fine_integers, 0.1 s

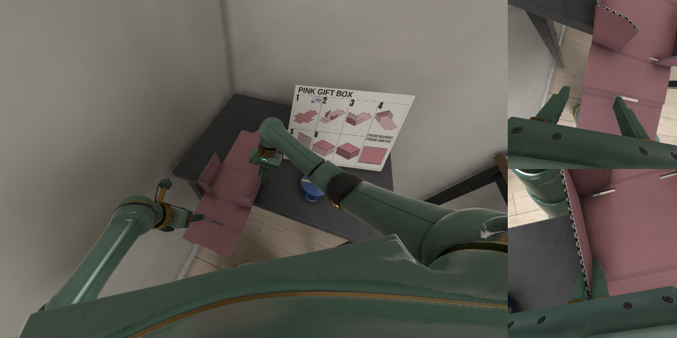R 448 -110 877, -29 18 -94, 51 86 1, 2. L 344 162 897, 29 -32 -90, -50 -85 14, 70. Base. Camera 106 -13 1461, 56 -11 -82, -19 -98 0
44821,-11008,87716,-7374,-27001,-1400,229,34395,16157,89734,27584,-7086,5390,6966,0,0,0

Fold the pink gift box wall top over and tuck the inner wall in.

45672,-11202,87430,-7402,-26999,-1392,109,34462,16131,89706,27584,-7084,5375,6967,6,1,1
